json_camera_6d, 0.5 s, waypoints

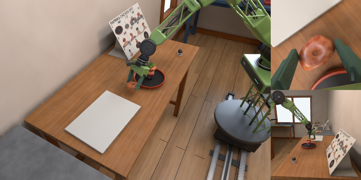R -17 -30 1116, -36 84 41, -60 -55 58, 72. Base. Camera 815, -1 -72 -69
{"arm": {"position": [-0.017, -0.030, 1.116], "rotation": [-0.711, 0.041, -0.702, -0.604, -0.546, 0.580], "gripper": 0.072}, "base": [0.000, 0.000, 0.000]}

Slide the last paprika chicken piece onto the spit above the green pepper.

{"arm": {"position": [0.053, -0.184, 1.089], "rotation": [-0.673, 0.080, -0.736, -0.662, -0.509, 0.550], "gripper": 0.070}, "base": [0.000, 0.000, 0.000]}
